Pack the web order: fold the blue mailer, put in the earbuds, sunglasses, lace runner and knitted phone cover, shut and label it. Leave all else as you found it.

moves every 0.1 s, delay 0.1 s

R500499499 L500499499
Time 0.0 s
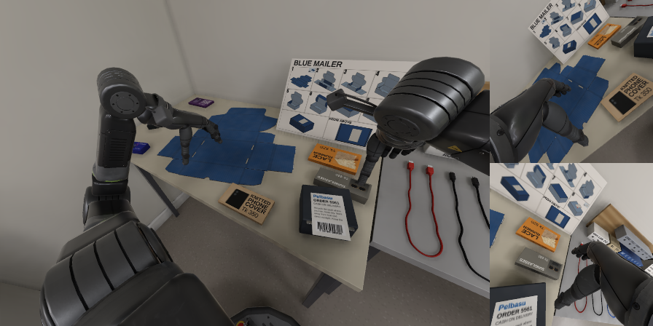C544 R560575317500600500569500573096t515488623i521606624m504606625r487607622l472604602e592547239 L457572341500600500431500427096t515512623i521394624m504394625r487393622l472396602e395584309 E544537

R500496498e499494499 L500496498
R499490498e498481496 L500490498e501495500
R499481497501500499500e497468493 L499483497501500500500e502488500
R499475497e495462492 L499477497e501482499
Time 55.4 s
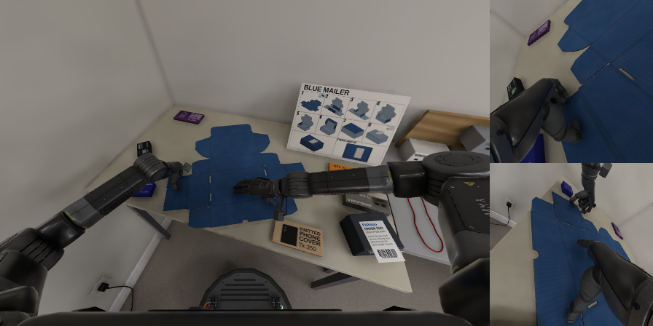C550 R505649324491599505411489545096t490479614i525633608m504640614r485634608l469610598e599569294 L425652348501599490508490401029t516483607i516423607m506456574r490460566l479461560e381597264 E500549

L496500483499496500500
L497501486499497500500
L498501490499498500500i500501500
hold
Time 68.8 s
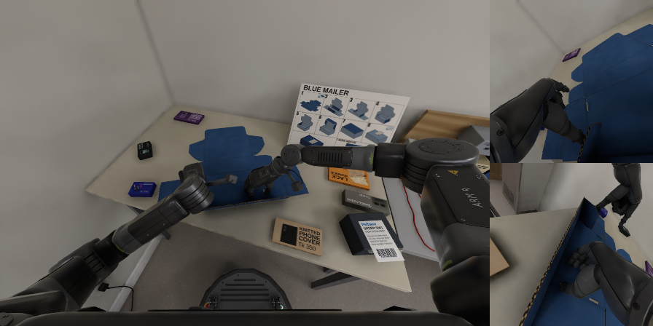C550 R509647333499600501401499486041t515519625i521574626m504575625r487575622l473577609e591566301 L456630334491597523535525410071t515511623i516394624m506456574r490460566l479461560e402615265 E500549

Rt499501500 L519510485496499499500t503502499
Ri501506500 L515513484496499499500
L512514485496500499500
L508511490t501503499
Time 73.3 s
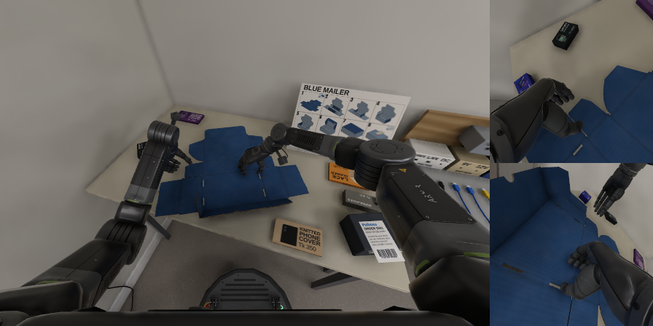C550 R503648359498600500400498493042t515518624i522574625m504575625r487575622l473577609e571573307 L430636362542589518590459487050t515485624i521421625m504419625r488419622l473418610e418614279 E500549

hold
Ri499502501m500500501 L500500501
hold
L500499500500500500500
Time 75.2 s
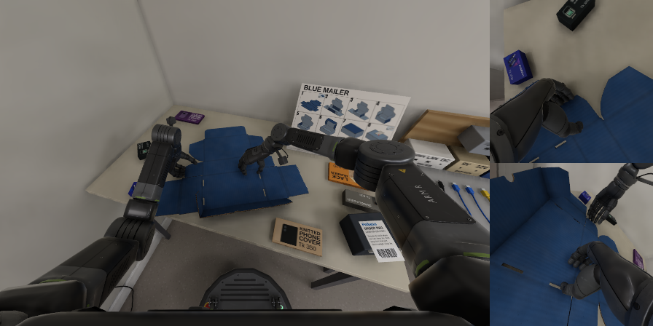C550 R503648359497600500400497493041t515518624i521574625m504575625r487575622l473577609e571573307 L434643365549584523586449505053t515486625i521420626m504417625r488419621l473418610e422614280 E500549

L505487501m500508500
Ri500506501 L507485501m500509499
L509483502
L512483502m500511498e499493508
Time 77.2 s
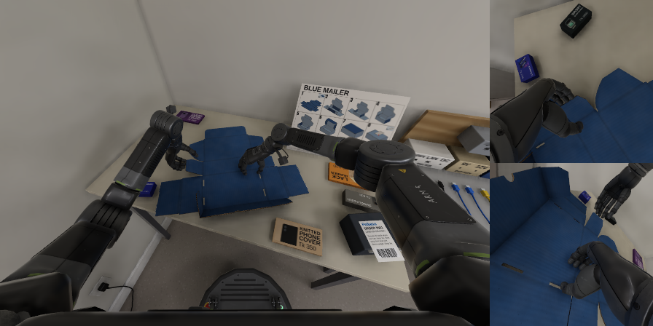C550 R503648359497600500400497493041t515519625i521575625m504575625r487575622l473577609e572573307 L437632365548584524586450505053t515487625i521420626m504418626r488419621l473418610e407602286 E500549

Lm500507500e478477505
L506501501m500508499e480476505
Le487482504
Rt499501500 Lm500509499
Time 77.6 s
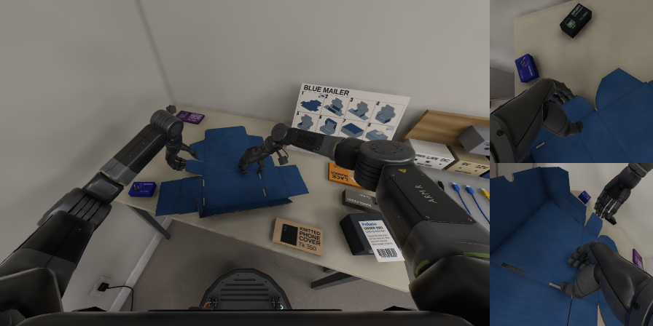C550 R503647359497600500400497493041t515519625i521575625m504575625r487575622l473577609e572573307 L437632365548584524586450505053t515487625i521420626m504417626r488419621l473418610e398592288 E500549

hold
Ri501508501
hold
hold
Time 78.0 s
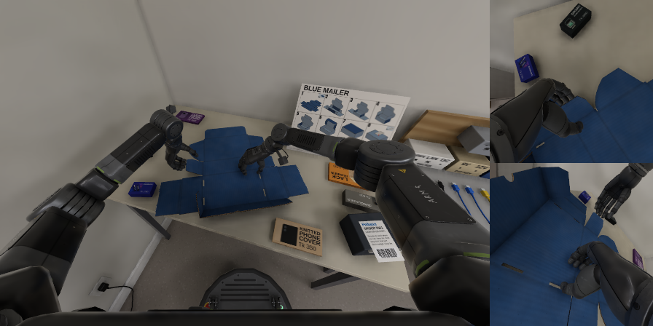C550 R503648359497600500400497493041t515519625i521575625m504575625r487575622l473577609e572573307 L437632365548584524586449505052t515487625i521420626m504420625r488419621l473418610e397590289 E500549

Rt498501499m499500500 L496505499
L488509497
L486515497
Rt498500500 L487518498m500498500
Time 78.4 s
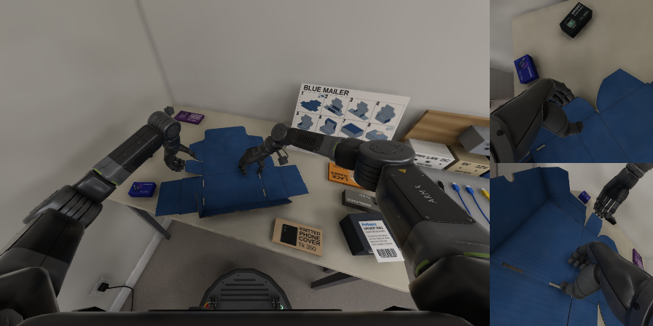C550 R503648359497600500400497493041t516519624i521575625m503575625r487575622l473577609e571573307 L434634365549584524586448505049t515487625i521420626m504425625r488419621l473418610e395591287 E500549

L491522499m500495500
L495521500m500494500
L504514501
Rt497500500m500500501 L512505502
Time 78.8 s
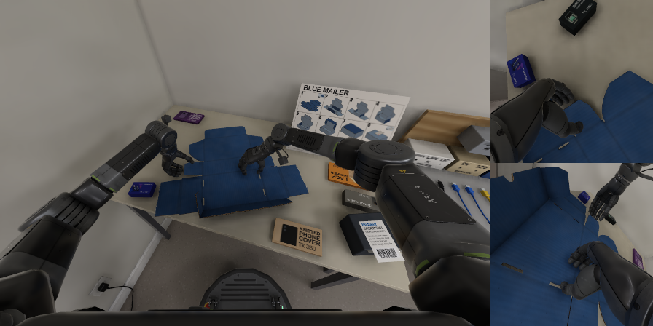C550 R503648359497600500400497493041t516519624i521575625m503575625r487575622l473577609e571573307 L431642364550583524585448505051t515487625i521420626m504421625r488419621l473418610e393593284 E500549

L516497502
Rt497499500m501500500 L515493502500500499500
L512487502500501498500
Ri500507500 L510481502501501497500e499493505
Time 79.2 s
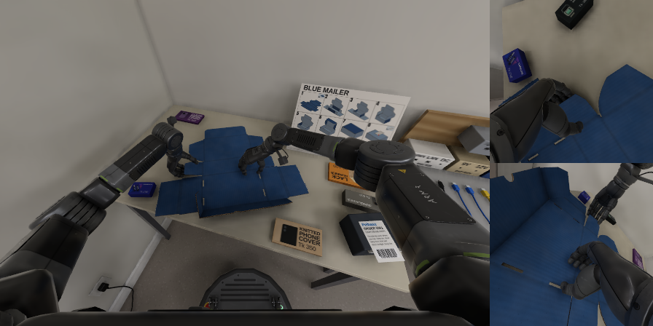C550 R503648359497600500400497493041t516519624i521575625m503575625r487575622l473577609e571573307 L436642365550583524585448505052t515487625i521420626m504419625r488419621l473418610e396594285 E500549

Ri500507501 L514477503501501497500
Rm500500501 L521477504500500498500
Ri499507501 L530481505
L535487506499500502500
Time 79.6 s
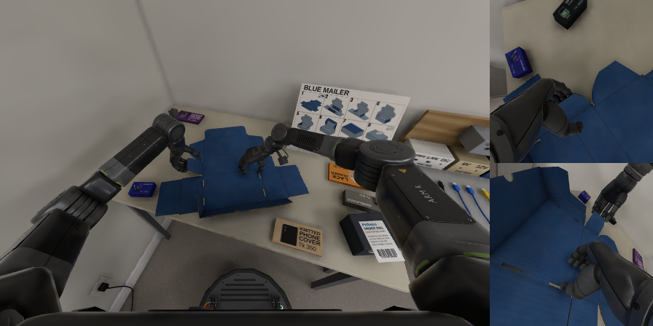C550 R503648359497600500400497493041t516519624i521575625m504575625r487575622l473577609e571573307 L442634366553581524583444504053t515487625i521418626m504419625r488419621l473418610e398592289 E500549

Rt496499501 L537497506499500504500i501502500
L538504507499499504500
L535513506499499504500
Rt496499500 L530518505500499505500
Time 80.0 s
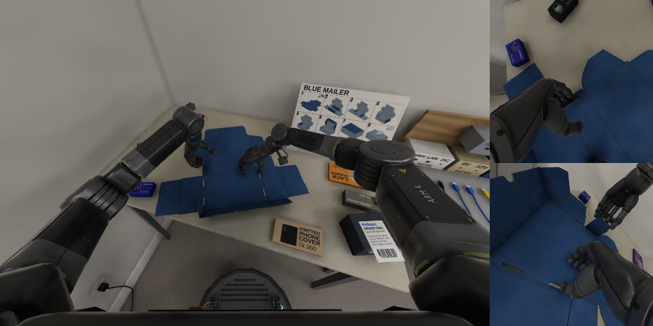C550 R503648359497600500400497493041t515519625i521575625m504575625r487575622l473577609e571573307 L456632368550584523585448505052t515487625i521420626m504419625r488419621l473418610e409591295 E500549

L522521504500499505500i499500500m500502501
L516520503500499504500e518501505
Rm501501501 L508513502
L501503501
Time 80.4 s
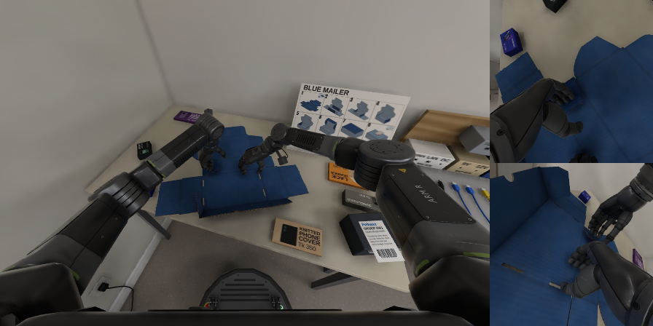C550 R503648359497600500400497493041t515519625i521575625m504575625r487575622l473577609e571573307 L466640370544587523588454506052t515487625i521420626m504420626r488419621l473418610e420592299 E500549

Rt496498499 L490486498500500498500m501501500
L480473496500501496500
Ri500506501 L471468495501501495500m500500499
L467471495501501495500m500499499
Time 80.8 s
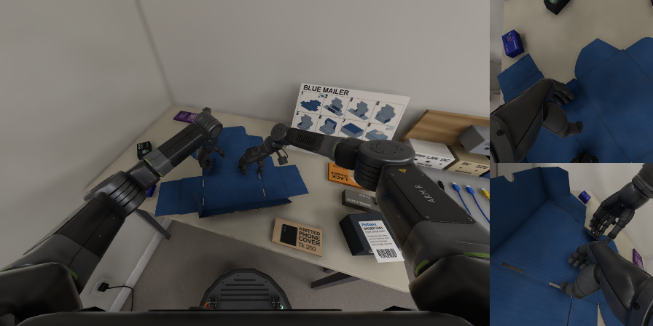C550 R502648359497600500400497493041t515519624i521576625m504575625r487575622l473577609e571573307 L463636369545586524588452506051t515487625i521420626m505421626r488419621l473418610e416591298 E500549

Rt496498500 L467469495
L472467495m500499500
L483476497
Rt495498500 L494490499
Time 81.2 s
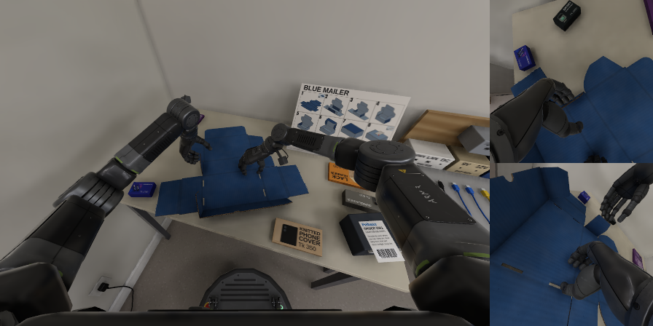C550 R503648359497600500400497493041t515518624i521575625m504575625r487575622l473577609e571573307 L450623367549584524585448505052t515487625i521420626m504420625r488419621l473418610e405588295 E500549

hold
hold
Rm500502501
hold
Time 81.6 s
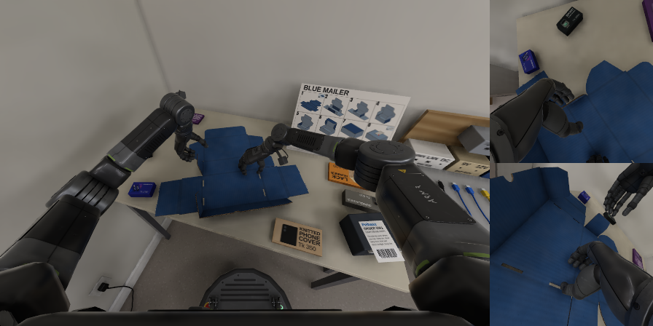C550 R503648359497600500400497493041t515518624i521575625m504575625r487575622l473577609e571573307 L449620367549584524585448505052t515487625i521420626m504420625r488419621l473418610e403587295 E500549

hold
L500500499
Rm500503500
L500500499
hold
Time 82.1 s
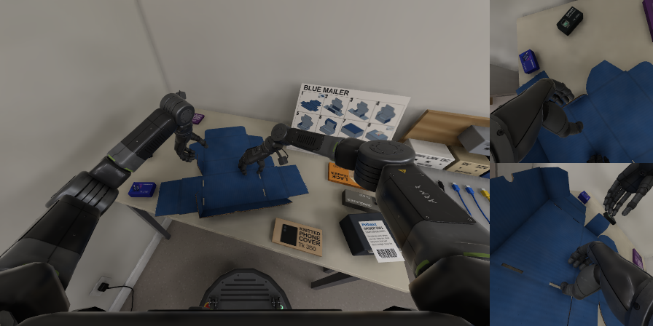C550 R503648359497600500400497493042t515518624i521575625m504575625r487575622l473577609e571573307 L449620367549584524585448505052t515487625i521420626m504420625r488419621l473418610e403587295 E500549

hold
R502493498t495495500i500511500m500504500r500504500l500504500 L489511479496507510500t500503500i500497500m500497500r500498500l500497500e488499494
R502474498t495488500i500518500m500511500r500509500l500509500 L479522458493514521500t500508500i500492500m500491500r500492500l500494500e476495488
R501448498501502499500t497482499i500518499m500514500r500514500l500511500e518465502 L473527446492518527500t500513500i500486500m500486500r500487500l500488497e469485487
R502431495501503501500t503483500m500515500r500516500l500511498e523456500 L473526444493518527500t500517500i500486500m500484500r500486500l500486495e471477490
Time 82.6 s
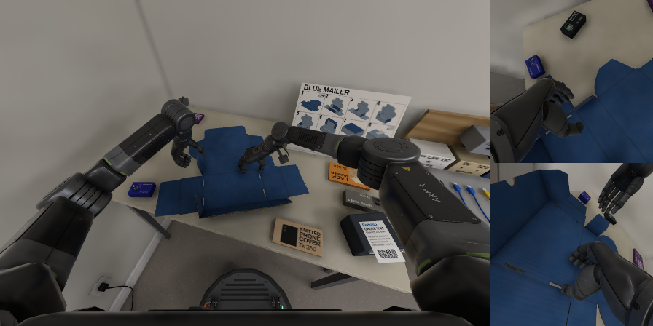C550 R503644358498600500400498493055t511513624i521586626m504581625r487579622l473582610e573570306 L444625358539591516592460499058t515489625i521417626m504417625r488416622l472414610e399586291 E500549

R504425493500504502500t504485500i500509500m500514500r500514500l500512496e523456497 L473527442494517527500t500514500i500490500m500487500r500489500l500492496e476477493
R504425493500505502500t504486499i500507500m500515500r500517500l500514493e520459495 L475529445495516526500i500492500r500492500l499493497e483488493
R504428493500506502500e518461493 L484525466496511517500l500496498e494500495
R506428491500508502500i500505499l500506497e521461489 L494522487l500498499e501506498
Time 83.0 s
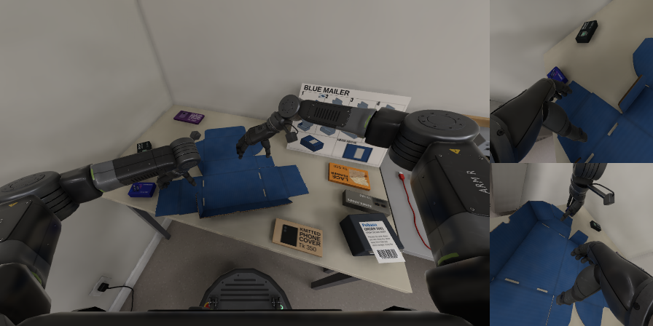C550 R504615357497600501400497499094t514492624i521601625m504601626r487599622l472598605e583552306 L432637335505600503597496477092t515507624i521401626m504399625r488401622l472402605e389579288 E500549

R514437479502515505500e537463476 L500519499
R522448466503523508500e552464462 L501519500
R525468460504525509500l499502499e554472455 L502515499
R522486462504523508500e540476459 L501511498l499497499
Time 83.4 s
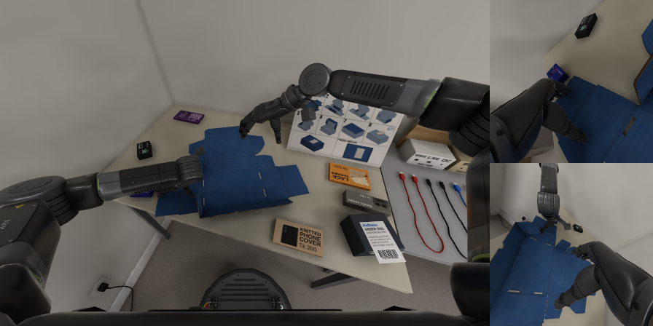C550 R509590349491599506402490519096t515487623i521606624m504606625r487607622l472603603e598536295 L430646332499600500596501473094t515508624i521399626m504399625r488399622l473402606e390581287 E500549

R519499466504521507500e530476462 L500510499
R517503470504520507500e524477464 L499512499
R513510473503517506500e519493473 Lm500501501
R510517476502514505500e520520481
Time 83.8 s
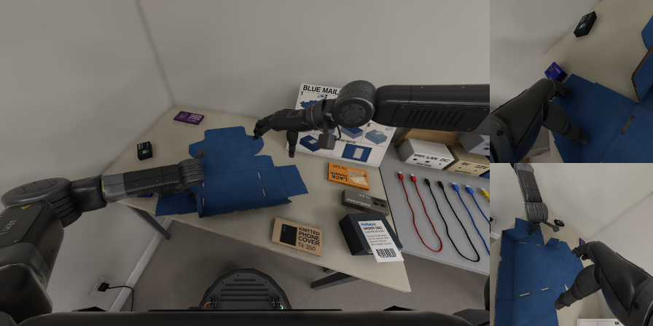C550 R517587336483597517415477547096t515487623i521606624m504606625r487607622l472605602e611527281 L430648333498600501596502474095t514509624i521399626m504398624r488399622l472399604e389583288 E500549

R509519481502513504500e521538485 Lt501498501m500501502
R510521483503514503500e521546485
R508529486504512503500e515547488 Li500500499e501505498
R506541490503509502500 Lm500501502
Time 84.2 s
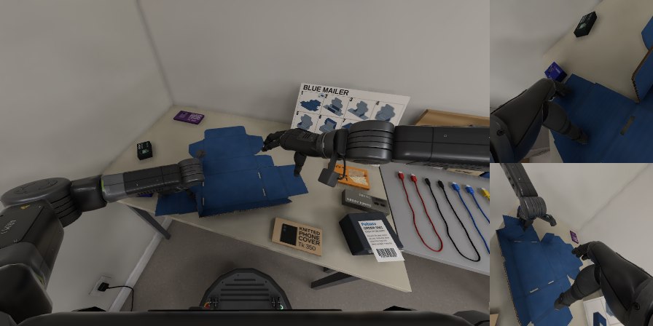C550 R521594327481595524427470562096t515487623i521606624m504606625r487607622l472605602e620539273 L430648333498600501596502474095t514508624i521399626m504398624r488399622l472399604e389583288 E500549

R503551494502507501500 Lt501497501i500498500
R501553497502505501500 Lt501492502i500499500m500503501
R500554498501504501500 Lt501487503i500502501m500504501
R501553499501503500500
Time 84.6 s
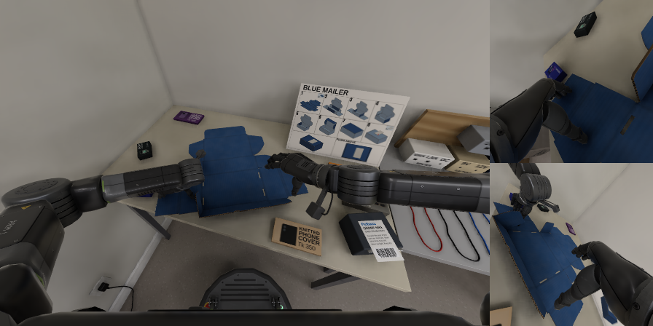C550 R524613324481594529435466568096t515487623i521606624m504606625r487607622l472605602e621556272 L430648333498600501596503474095t514508624i521399626m504398624r488399622l472399604e389583288 E500549

R500553498502503500500e494534499 Lt501489502
R500552498502503500500e493533498 Li500501500
R500535498501503500500e495523498 Lt501491502
R500515500 Lt501492502m501504501
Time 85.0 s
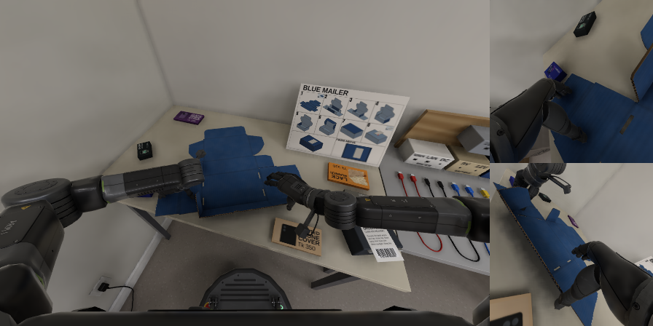C550 R524635323482593532438464570096t515487623i521606624m504606625r487607622l472605602e619571271 L430648333498600501596502474093t514507625i521401626m503397624r488399622l472399604e389583288 E500549

Lt501494501i500499500m501503501
Lt501495501
hold
Lt501496501i500499500
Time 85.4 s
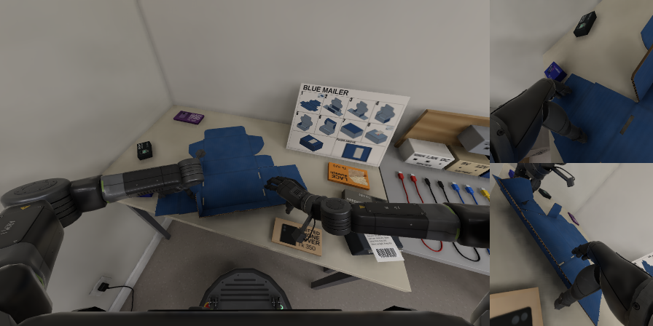C550 R525639322483593532440464571096t515487623i521606624m504606625r487607622l472605602e618573271 L430648333499600501596502474094t514507624i521400626m504398624r488399622l472399604e389583288 E500549

hold
R498500503
R497500504
hold
hold
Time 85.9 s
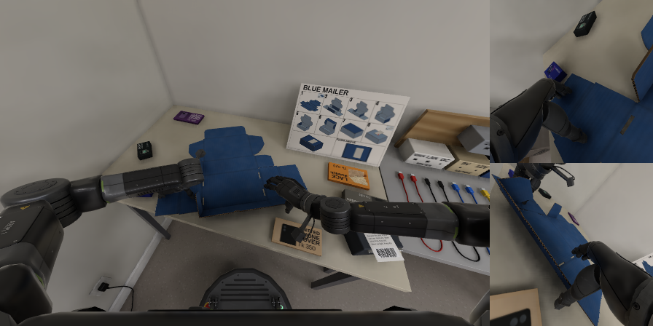C550 R524639323483593532439464571096t515487623i521606624m504606625r487607622l472605602e618573271 L430648333499600501596502474094t514508624i521401626m504398624r488399622l472399604e389583288 E500549

hold
R497493514 Lt501496501m500502502
R495487527
R492485534499500500500
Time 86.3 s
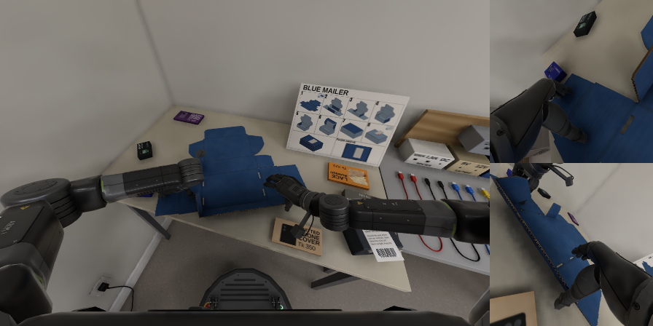C550 R524637326483593532440464571096t515487623i521606624m504606625r487607622l472605602e618573272 L430648333499600501596502474094t514507624i521400626m504398624r488399622l472399604e389583288 E500549

R491489533498500500500 Lt501495501
R489491532497500500500t500501500e486486524 Lt501494501i500499500m500503501
R487492531497500499500
R481493527496500499500
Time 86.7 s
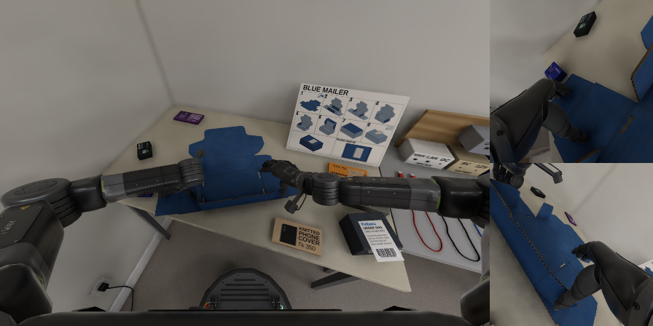C550 R520633339483594529439466572096t515487622i521606624m504606625r487607622l472605602e613568281 L430648333498600501596502474094t514508624i521400626m503398624r488399622l472399604e389583288 E500549

R475494521496500499500t500502501 Lt501495502
R470494511496500499500 Lt501496501m501502501
R468495502496500499500t501503501 Lt501497501i500499500
R469496493495500499500t502503501e478496519 Lt501498501
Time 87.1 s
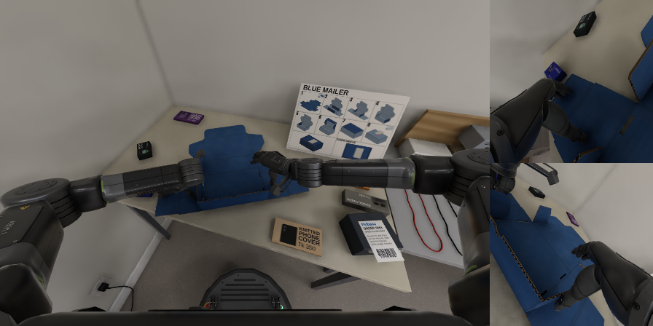C550 R511630345484596524439471574096t514487623i521606624m504606625r487607622l472605602e604564291 L430648333498600501596502474094t514508624i521400626m503398624r488399622l472399604e389583288 E500549

R472498486496500499500t502503501e481498515 Li500498500
R477502480496500499500e486502510 Lt501497501
R481505479496500499500e489505507 L500511498t501493502i500501500m500502502
R486508479496500500500e491508504
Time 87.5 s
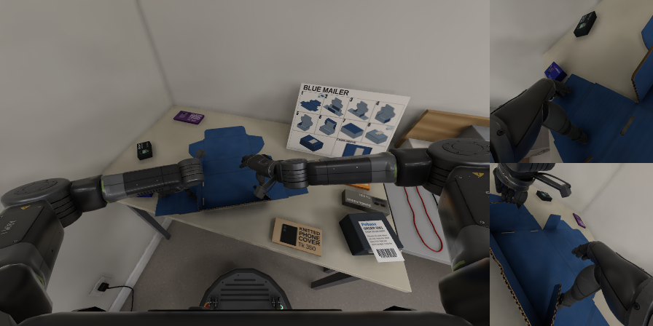C550 R501630339485597518438476575096t514489623i521606624m504606625r487607622l472605602e597563297 L430648333498600501596502474095t514508624i521399626m504398624r488399622l472399604e390583288 E500549

R489510480496501500500t502500500 Lt501495501i500501500
R492513481497501499500t503500500 Lt501496501i500499500
R493513484497500499500 Lt501497501
R496509490t502499499 Lm501502501
